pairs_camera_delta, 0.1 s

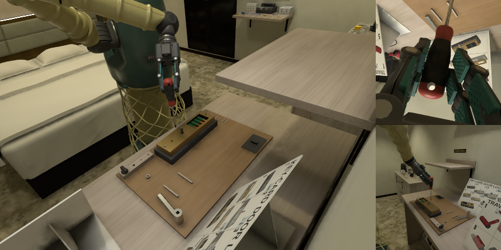R -63 -133 733, 5 99 -14, 100 -6 -7, 32. Base. Camera 620, -9 -79 -61

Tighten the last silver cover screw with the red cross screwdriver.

position x=-31 y=+32 z=-20 rotation rx=+0.0 ry=-0.4 rz=-0.3 grip=-12 | base forward=+0 left=+0 turn_left=+0.0
